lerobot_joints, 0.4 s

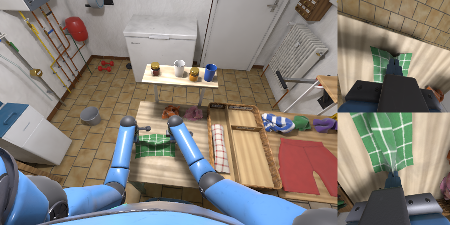R joints -29 19 72 -1 -89 -64, 495 15 77, 3 0 -100, 100 6 3, 2. L joints 4 4 91 0 -94 92, 470 244 77, 3 0 -100, 99 11 3, 2. Torso joints 802. Base. Head 6 54. Camera 103 7 918, 58 6 -81, 10 -99 0
{"right_j1.pos": -29.4, "right_j2.pos": 18.5, "right_j3.pos": 72.1, "right_j4.pos": -0.9, "right_j5.pos": -88.9, "right_j6.pos": -63.9, "right_grip.pos": 2, "left_j1.pos": 4.2, "left_j2.pos": 4.3, "left_j3.pos": 91.1, "left_j4.pos": 0.1, "left_j5.pos": -93.5, "left_j6.pos": 91.9, "left_grip.pos": 2, "t1.pos": 801.9, "forward.pos": 0.0, "left.pos": 0.0, "turn_left.pos": 0.0, "pan.pos": 5.7, "tilt.pos": 54.2}

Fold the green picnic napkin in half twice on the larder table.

{"right_j1.pos": -30.9, "right_j2.pos": 21.6, "right_j3.pos": 72.0, "right_j4.pos": -2.0, "right_j5.pos": -89.8, "right_j6.pos": -62.0, "right_grip.pos": 3, "left_j1.pos": 7.3, "left_j2.pos": 7.3, "left_j3.pos": 92.0, "left_j4.pos": 0.4, "left_j5.pos": -94.6, "left_j6.pos": 87.5, "left_grip.pos": 3, "t1.pos": 801.9, "forward.pos": -0.1, "left.pos": 0.0, "turn_left.pos": 0.0, "pan.pos": 5.7, "tilt.pos": 54.2}
